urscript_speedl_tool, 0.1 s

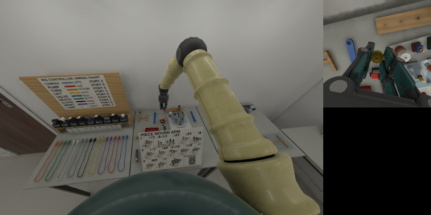R 18 745 746, 0 100 0, 92 0 -39, 22. Base. Head -5 45. Camera 853, 0 71 71, 100 0 0

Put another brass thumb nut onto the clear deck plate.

speedl(in_tool([-0.019, 0.048, -0.001, 0.00, 0.00, -0.67]), a=5)
rq_move(255)
set_base([0.000, 0.000, 0.00])
set_head([0.00, 0.00])
